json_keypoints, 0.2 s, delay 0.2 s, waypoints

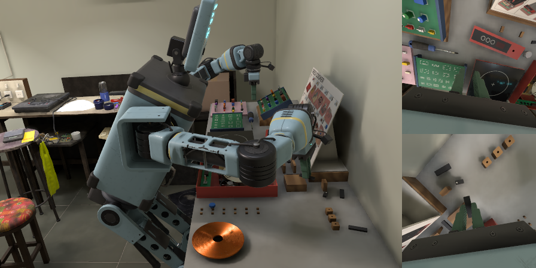R 553 -153 85, 13 -9 -99, -47 -88 2, 13. L 409 383 196, 0 0 -100, -1 -100 0, 21. Base. Camera 323 -1150 673, -11 91 -39, 99 9 -7
{"right": {"points": [537.1, -142.6, 203.5, 560.3, -138.5, 84.7, 544.8, -167.3, 85.2]}, "left": {"points": [409.7, 383.5, 316.2, 409.0, 362.8, 196.2, 409.3, 403.5, 196.1]}, "base": [0.0, 0.0, 0.000]}

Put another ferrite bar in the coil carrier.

{"right": {"points": [450.0, -92.2, 202.4, 468.5, -81.8, 83.9, 468.6, -101.8, 83.9]}, "left": {"points": [408.9, 383.4, 315.2, 408.6, 362.7, 195.2, 408.9, 403.4, 195.1]}, "base": [-0.6, -0.4, 0.000]}
